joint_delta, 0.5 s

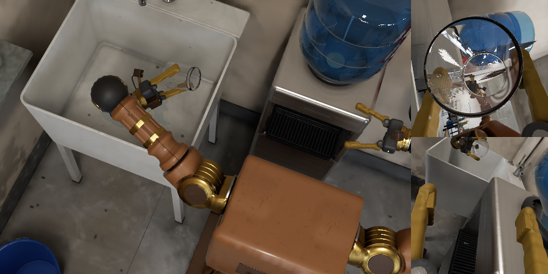R joints 140 58 33 127 27 -36 55, 363 -92 486, 0 98 -19, 98 3 18, 100. L joints 147 60 -39 107 -111 101 114, 358 424 405, 65 -68 34, -7 39 92, 80. Torso joints 296. Camera -394 130 1877, 38 10 -92, 36 -93 5

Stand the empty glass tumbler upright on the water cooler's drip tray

L522431484538480454409476
